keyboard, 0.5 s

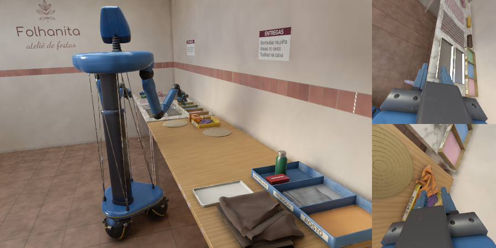R -29 511 2531, 34 75 57, 38 -66 64, 36. L -604 474 2717, 15 61 78, 83 -50 24, 33. Base. Camera 720, -1 28 96, 100 4 0

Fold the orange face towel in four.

R> d23 f26 w17 k3 e5 j2 z3 L> a15 r10 s18 i9 e14 j8 x4
